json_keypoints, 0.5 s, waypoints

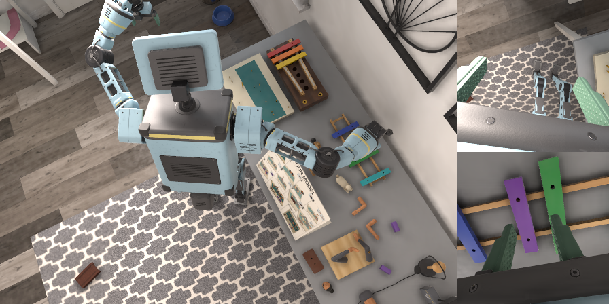R 92 -771 81, 0 1 -100, -85 -53 -1, 44. L 544 286 409, 1 0 -100, 0 -100 0, 110. Base. Camera -532 -401 1926, 29 15 -95, 9 -99 -12
{"right": {"points": [90.9, -772.1, 200.7, 118.6, -754.4, 81.0, 64.4, -788.4, 80.5]}, "left": {"points": [543.2, 286.0, 529.4, 543.8, 220.7, 409.6, 543.9, 350.7, 409.3]}, "base": [0.0, 0.0, 0.000]}

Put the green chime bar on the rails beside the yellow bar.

{"right": {"points": [62.8, -793.5, 192.8, 90.2, -776.3, 72.8, 35.9, -810.3, 72.7]}, "left": {"points": [543.7, 286.0, 528.0, 544.0, 220.9, 408.0, 544.0, 350.9, 407.9]}}
